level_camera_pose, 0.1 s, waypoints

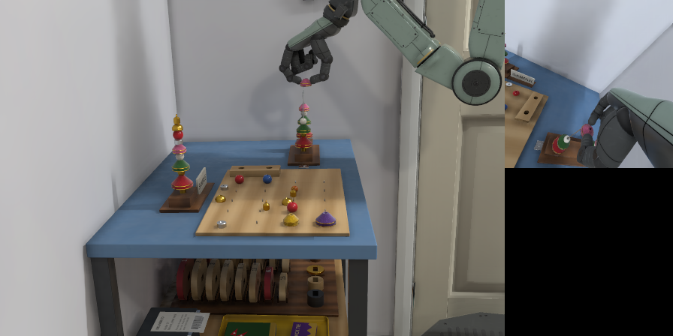R 122 202 1367, 0 100 -1, -90 0 44, 10, tips 22 35 129, 24 75 131, 8 53 77, -13 52 69. Base. Camera 1155, -1 29 96, 100 4 0
R531550592500600499410500544010t500500500i500500500m500500500r500500500 B500500500

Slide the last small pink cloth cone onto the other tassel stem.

R530551593500600500410500544006t500502498i501495498m500500501r500499501 B499500500
